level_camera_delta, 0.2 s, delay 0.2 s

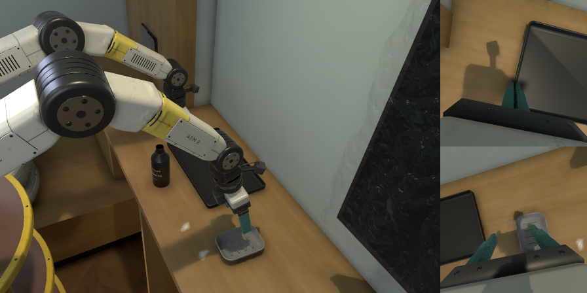R 103 782 635, 24 97 11, 43 0 -90, 86. L -84 830 1016, 8 100 4, 48 0 -88, 4. Camera 849, 5 65 76, 100 -7 0

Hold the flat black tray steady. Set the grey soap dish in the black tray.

R505504462500502500524 L500500500500500500501
